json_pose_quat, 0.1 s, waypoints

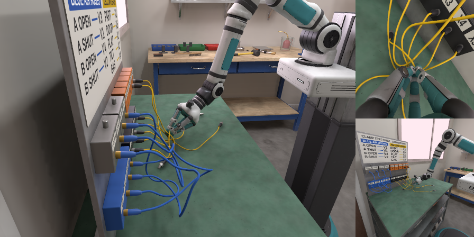R 673 206 65, 69 42 -59, 36 -90 -23, 0, tips 0 -5 148, 8 -2 151, 4 7 151, -5 6 151, -9 -3 151. Base. Camera 638 1001 520, 1 -90 -45, -100 -1 1
{"arm": {"position": [0.673, 0.206, 0.065], "rotation": [0.186, -0.884, -0.116, -0.414], "gripper": 0.000, "thumb": [0.000, -0.005, 0.148], "index": [0.008, -0.002, 0.151], "middle": [0.004, 0.007, 0.151], "ring": [-0.005, 0.006, 0.151], "little": [-0.009, -0.003, 0.151]}, "base": [0.000, 0.000, 0.000]}

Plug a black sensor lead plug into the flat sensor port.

{"arm": {"position": [0.661, 0.200, 0.083], "rotation": [0.188, -0.884, -0.118, -0.411], "gripper": 0.054, "thumb": [0.000, 0.025, 0.124], "index": [-0.039, 0.013, 0.111], "middle": [-0.024, -0.033, 0.111], "ring": [0.024, -0.033, 0.111], "little": [0.039, 0.013, 0.112]}, "base": [0.000, 0.000, -0.001]}
